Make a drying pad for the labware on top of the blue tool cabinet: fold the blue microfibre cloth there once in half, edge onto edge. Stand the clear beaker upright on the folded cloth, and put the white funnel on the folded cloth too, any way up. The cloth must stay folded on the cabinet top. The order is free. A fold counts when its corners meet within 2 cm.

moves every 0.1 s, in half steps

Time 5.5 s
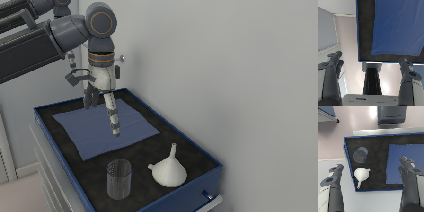C529 R474592389499600500440500580126t500425646i512574647m488574647e451540384 L419595488499600500560500420126t500575645i512426647m488426647e399543477

R497498500t500501500i500499500m500499500 L497498500t500499500i500501500m500501500
R494508506500510500500t500509500i500491500m500491500 L496506496500510500500t500491500i500509500m500509500
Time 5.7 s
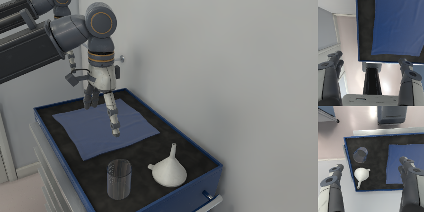C529 R474592389499600500440500580126t500425646i512573647m488573647e451540384 L419595488499600500560500420126t500575645i512426647m488426647e399543477

R488522514500526500500t500512500i500488500m500488500 L493522493500526500500t500488500i500512500m500512500
R484534521500536500500t500511499i500489499m500489499 L490532490500536500500t500489500i500511500m500511500
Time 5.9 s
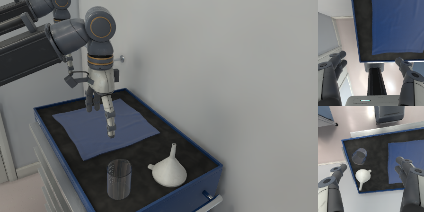C529 R472595391499600500450500587110t500435646i512563647m488563647e451542385 L419598487499600500550500413112t500565646i512436647m488436647e398545476

R484536524500538500500t500508499i500490499m500490499 L490534490500538500500t500492500i500511500m500511500
R484538524500538500500t500506500i500489500m500489500 L492534488500538500500t500494500i500511500m500511500
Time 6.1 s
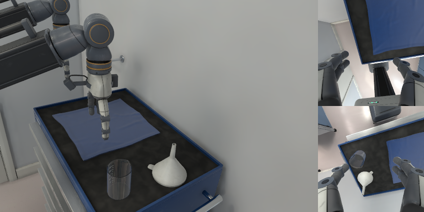C529 R471599394499600500463500593100t500440645i512557646m488557646e449546387 L418602486499600500538500407101t500560646i512443647m488443647e397548475

R484536524501538499500t500506500i500488500m500488500 L492534488500540500500t500494500i500511500m500511500
R484536524501538499500t500506500i500488500m500488500 L492534488500540500500t500494500i500511500m500511500
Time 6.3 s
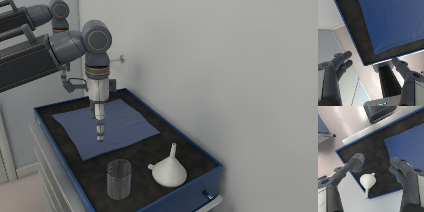C529 R470603396500600500476500597088t500444646i512550647m488550647e447549389 L417606485499600500523500403090t500557646i512449647m488449647e397552474

R484536521500540500500t500507500i500488500m500488500 L490534490500538497500t500493500i500511500m500511500
R484536521500540500500t500508500i500488500m500488500 L490534490500538497500t500492500i500511500m500511500
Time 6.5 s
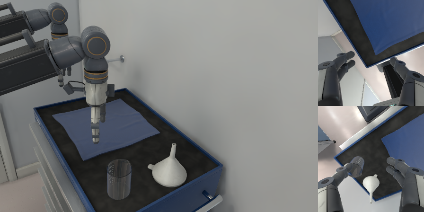C529 R468608399499600500491500600077t500448646i512543647m488543647e446553391 L417610484500600500510500400079t500552646i512456647m488456647e395555473

R484538524500538500500t500509500i500488500m500488500 L490534490500538500500t500492500i500511500m500511500
R484538524501538499500t500509500i500488500m500488500 L492534488500538500500t500491500i500512500m500512500
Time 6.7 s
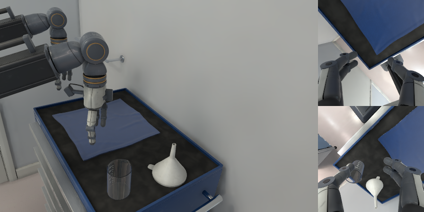C529 R467612401499600500505500600065t500453646i512535647m488535647e444557393 L416614482500600500495500400068t500547646i512463647m488463647e394559472

R485536522501538499500t500509500i500488500m500488500 L492534488500540500500t500491500i500512500m500512500
R484536524500538500500t500509500i500495500m500495500 L490534487500540500500t500491500i500511500m500511500
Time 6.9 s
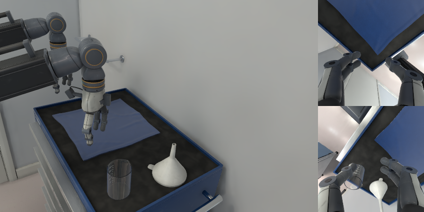C529 R465616404500600500519500598052t500459646i512528647m488528647e443560395 L415618481500600500481500402055t500542646i512470647m488470647e393562471

R484536524500538500500t500512500i500495500m500495500 L492534488500538500500t500489500i500506500m500506500
R484538521500538500500t500512500i500497500m500497500 L490534490500538500500t500488500i500504500m500504500
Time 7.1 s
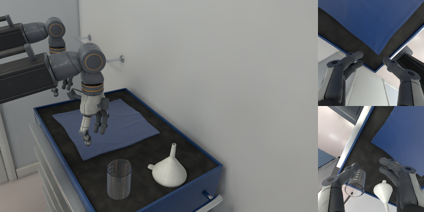C529 R464620406500600500533500594044t500466646i512527647m488527647e442564397 L415622480500600500467500406044t500535646i512474647m488474647e393565470

R485536522501538499500t500505500i500499500m500499500 L490534490500538500500i500501500m500501500
R485536522501540499500t500507498i500492498m500492498 L490534490500538500500t500493498i500507498m500507498
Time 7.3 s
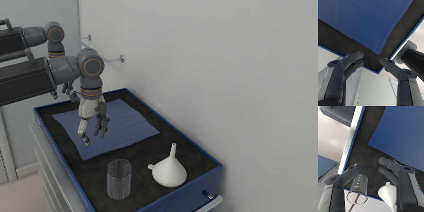C529 R462625409500600500546500589038t500470646i512526647m488526647e440567399 L414626479500600500454500411038t500529646i512475647m488475647e392569469

R484536524501540499500t500504500i500499500m500499500 L492534488500538500500t500495500i500501500m500501500
R482538522500538500500t500506499i500496499m500496499 L492534488501540499500t500493498i500504499m500504499
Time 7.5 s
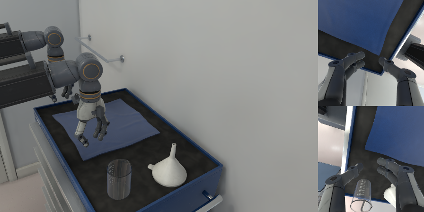C529 R461629411500600500558500581032t500473645i512523646m488523646e438571401 L413630478500600500442500419032t500526645i512477646m488477646e391572468

R485536522500538500500t500512497i500492498m500492498 L492534488501540499500t500499500i500498500m500498500
R485536522500538500500t500500501i500502501m500502501 L490534490500538500500i500498500m500498500
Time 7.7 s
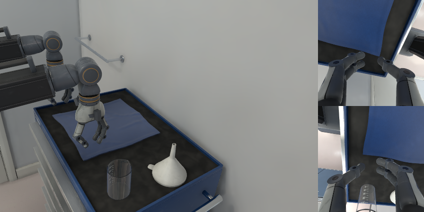C529 R460633414500600500569500572021t500480643i512519645m488519645e437574403 L412634477500600500430500428030t500524645i512477646m488477646e390575466

R484536524501538499500 L492534488500538500500
R487528515501528499500 L493524490500528500500
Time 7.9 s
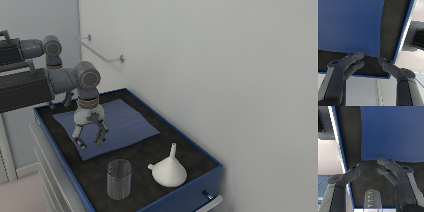C529 R458637416500600500578500562030t500476646i512523647m488523647e436578405 L412637476500600500421500438032t500525645i512476646m488476646e389578465

R493510507501514501500t500498500 L496508496500514500500
Ri500501500m500501500
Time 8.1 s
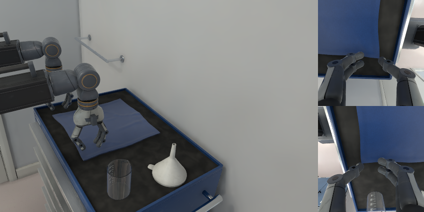C529 R458638417500600500580500559032t500475646i512524647m488524647e435579406 L412638476500600500419500441033t500526645i512476646m488476646e389580465

R499498499500500500500 L497498500
R499498499
hold
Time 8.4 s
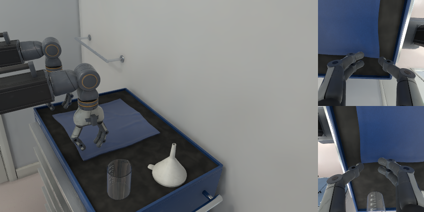C529 R458638417500600500580500560032t500475645i512524647m488524647e435579406 L411638476500600500420500441033t500526645i512476646m488476646e389580465

R497496500
R497494500 L496494498
R497494500
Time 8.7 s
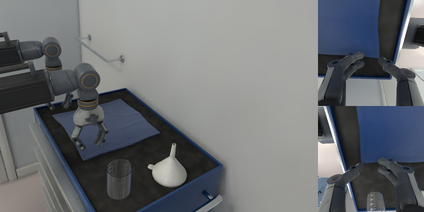C529 R458638417500600500580500560032t500475645i512524647m488524647e435579406 L411638476500600500420500441033t500526645i512476646m488476646e388580465

hold
hold
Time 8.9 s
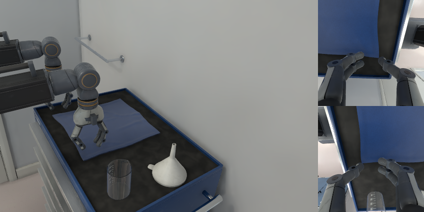C529 R458638417500600500580500560032t500475645i512524647m488524647e435579406 L411638475500600500420500441033t500526645i512476646m488476646e388579465

R494518503 L503518497
R491536508 L507536496
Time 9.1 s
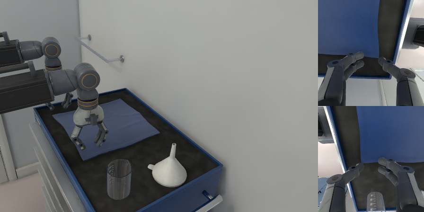C529 R457639417500600500580500560032t500475645i512524647m488524647e435580406 L411639475500600500420500441033t500526645i512476646m488476646e389581465

R493540510 L507540496
R496532507501502499500 L506532497
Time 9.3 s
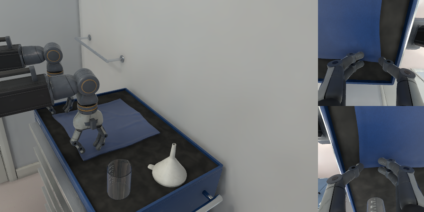C529 R457644418500600500580500560032t500475645i512524647m488524647e434584407 L413644475500600500420500441033t500526645i512476646m488476646e390584465

R496524501 L501524499
R497516500 L499516499
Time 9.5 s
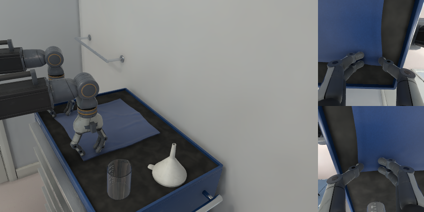C529 R456646418500600500581500559032t500475645i512524647m488524647e434586407 L413646475500600500420500441033t500526645i512476646m488476646e390587464

R499508499 L497508500
hold
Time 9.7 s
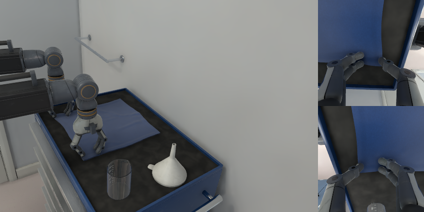C529 R456647418501600500581499559032t500475645i512525647m488525647e434587407 L413647475500600500420500441033t500525645i512476646m488476646e390587464

Lt500499500i500501500m500501500
Rt500499501 Lt500495499i500503500m500503500
Rt500503501i500496500m500496500 Lt500491498i500507499m500507499
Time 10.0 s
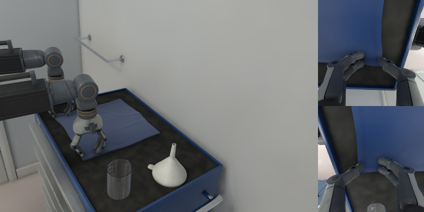C529 R456647418501600501581499559032t500475645i512525647m488525647e434587407 L413647475500600500420500441031t500524645i512476646m488476646e390587464

R501504501t500504500i500495500m500495500 L501506501t500483495i500513497m500513497
R503506503t500505500i500495500m500495500 L503504503t500478491i500518494m500519494
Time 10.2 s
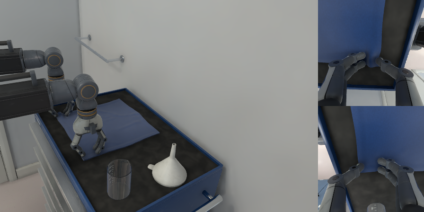C529 R457647418501600500581499559028t500476646i512522647m488522647e434587407 L413647475500600500420500441017t500516643i512482644m488482645e390587465

R504506504t500505500i500495500m500495500 L503502503t500481492i500517495m500517495
R504504504t500505500i500495500m500495500 L503500503t500486494i500513496m500513496
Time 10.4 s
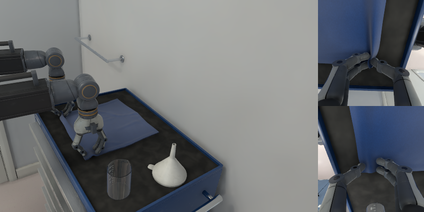C529 R457647419500600500581499559023t500479645i512519646m488519646e435587407 L414648475500600500420500441000t500507639i512490642m488490643e391588465

R506504503t500505500i500496500m500496500 L504500504i500512497m500511496
R506506503t500505500i500496500m500496500 L504500504t500487494m500512496
